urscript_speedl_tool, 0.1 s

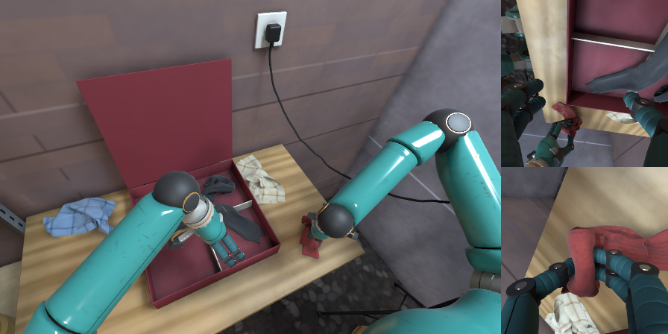R 259 648 354, 19 87 45, -36 48 -80, 11, tips 0 -15 144, 12 13 145, -12 13 146. L -14 549 250, 32 94 12, -50 6 86, 95, tips 0 56 146, 12 -55 146, -12 -55 147. Base. Camera 1447, 6 75 65, 100 -8 0

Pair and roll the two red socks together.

speedl(in_tool([0.000, 0.000, 0.000, 0.38, -0.05, -0.07]), a=5) # right
rq_move(254) # right
set_thumb([0.000, 0.000, 0.000]) # right
set_index([0.000, 0.000, 0.000]) # right
set_middle([0.000, 0.000, 0.000]) # right
speedl(in_tool([0.000, 0.000, 0.000, 0.00, 0.00, 0.00]), a=5) # left
rq_move(63) # left
set_thumb([0.000, 0.000, 0.000]) # left
set_index([0.000, 0.000, 0.000]) # left
set_middle([0.000, 0.000, 0.000]) # left
set_base([0.000, 0.000, 0.00])
